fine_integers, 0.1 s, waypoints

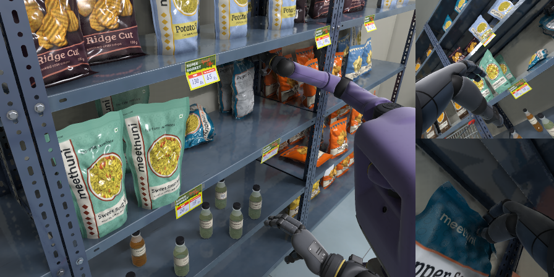R 565 -659 1195, 61 -68 -41, 27 -31 91, 0, tips 19 35 105, 26 46 109, 7 46 109. L 565 218 974, 63 -56 -53, -42 33 -85, 83, tips 17 11 104, 26 -92 107, 7 -92 107. Camera 732 795 1547, 0 -89 -46, -100 0 -1
56479,-65950,119505,18948,7161,4684,0,1916,3545,10546,2632,4636,10918,718,4637,10919,56518,21758,97401,-10409,22248,-12443,8260,1679,1082,10423,2632,-9178,10656,718,-9178,10656

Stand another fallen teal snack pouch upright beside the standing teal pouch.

56426,-65883,119589,18819,7150,4723,0,2034,6068,9257,2632,2336,9450,718,3095,10087,56509,21836,97370,-10306,22313,-12494,8260,1674,1077,10424,2632,-9175,10657,718,-9175,10657
